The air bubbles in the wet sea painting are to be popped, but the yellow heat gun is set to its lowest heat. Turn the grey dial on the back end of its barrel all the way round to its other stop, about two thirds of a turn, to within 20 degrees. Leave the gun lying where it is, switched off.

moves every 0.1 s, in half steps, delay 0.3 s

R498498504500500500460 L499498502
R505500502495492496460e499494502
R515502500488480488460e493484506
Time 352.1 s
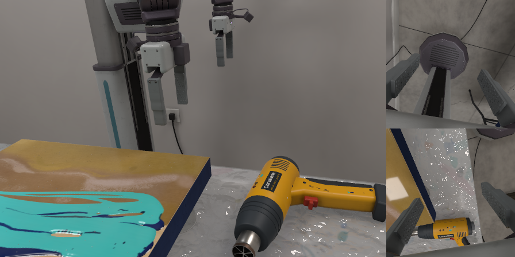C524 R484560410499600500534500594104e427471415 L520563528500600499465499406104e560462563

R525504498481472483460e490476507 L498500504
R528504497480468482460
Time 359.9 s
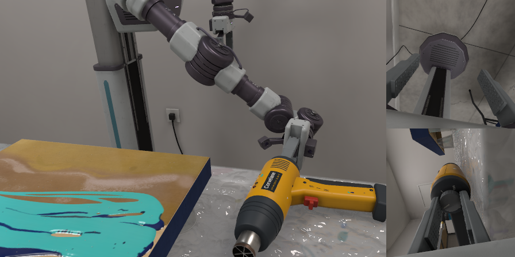C524 R537591395454500411511599494031e505547464 L521563528500600499465499406104e559462562

R496494505444498394500e506502520
R496494505445500392500e506498511
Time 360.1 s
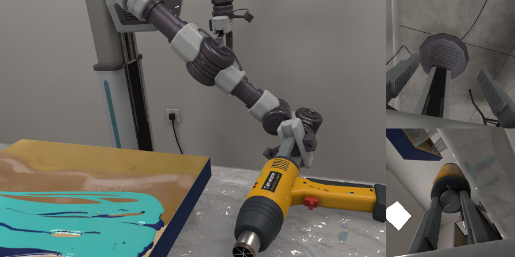C524 R537591395454500411538590480031e505547466 L521563528500600499465499406104e559462562

R496494505445500392500e503498499
R496496505447500393500e503500503
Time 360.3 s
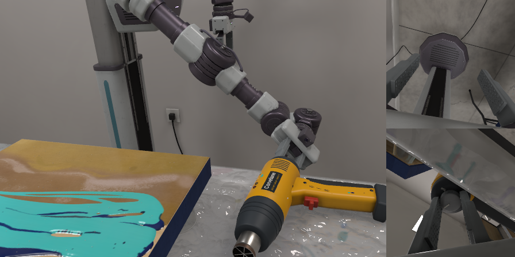C524 R537591395454500411573557462031e507549471 L521563528500600499465499406104e559462562

R496494505445500392500e503498499
R498494505445500392500e504498502
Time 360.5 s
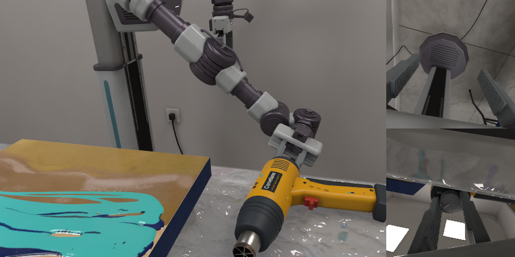C524 R537591395454500411587519455031e507548471 L521563528500600499465499406104e559462562

R498494505449500398500
R498494505467500432500
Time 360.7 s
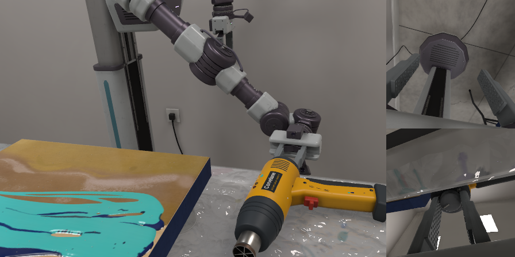C524 R536590395454500411587478456031e507548471 L521563528500600499465499406104e559462562

hold
R497494503
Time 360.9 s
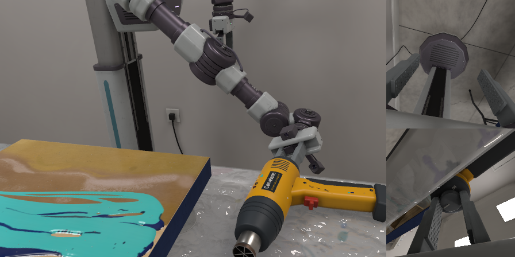C524 R536590395454500411571440463031e507549472 L520564528500600499465499406104e559462562

hold
R497494503498500499500
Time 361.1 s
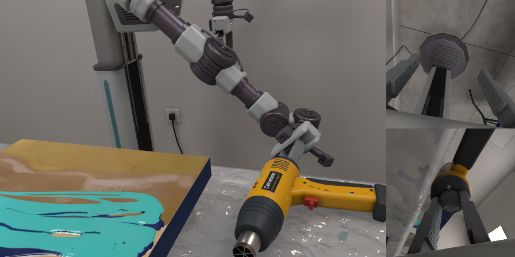C524 R536590395455501411557424470031e507549472 L521563528500600499465499406104e559462562

hold
hold
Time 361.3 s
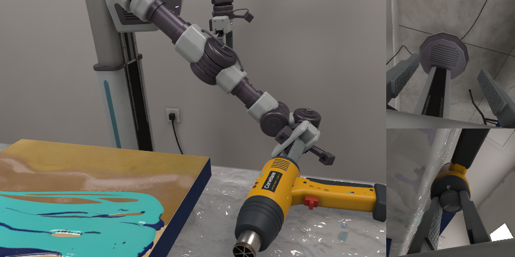C524 R536590396455501411557424470031e507549472 L521563528500600499465499406104e559462562

hold
hold
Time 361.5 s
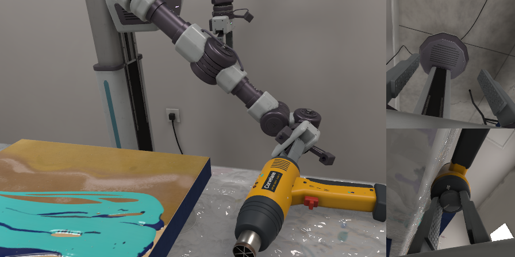C524 R536590396454500411557423470031e507549472 L521563528500600499465499406104e559462562

R497494503500500500514
R497494503500500500509
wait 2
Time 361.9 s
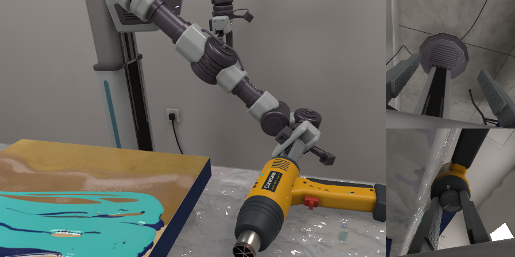C524 R536590396454500411557423470031e507548473 L521563528500600499465499406104e559462562

R495496506
R502494521
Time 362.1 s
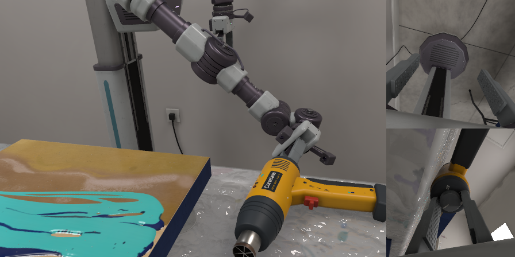C524 R536590395454501411557423470040e508548472 L521563528500600499465499406104e559462562

R513494539
R528490561
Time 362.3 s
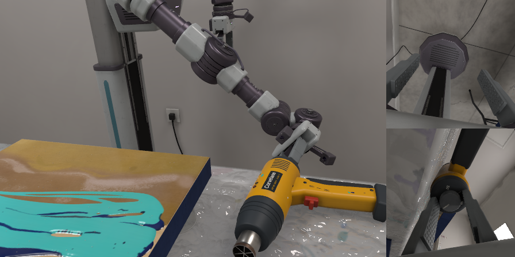C524 R536590396454501411557423470040e508548473 L521563528500600499465499406104e559462562

R534486575
R531480573
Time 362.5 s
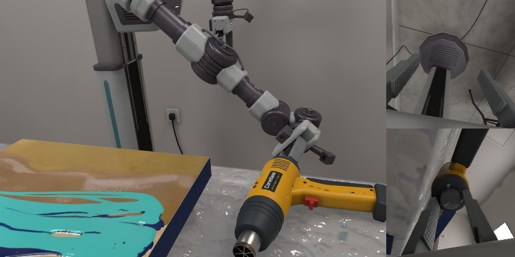C524 R538590399454501411557423470040e508548474 L520563528500600499465499406104e559462562

R523476561
R510482535
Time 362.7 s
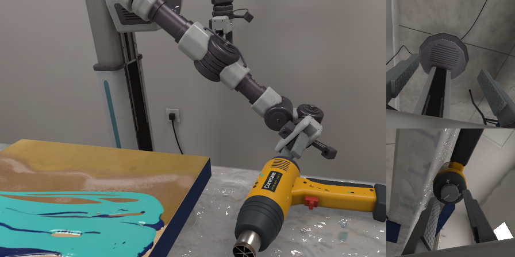C524 R542590406454501411557423470040e511547479 L521563528500600499465499406104e559462562

R500490515
hold
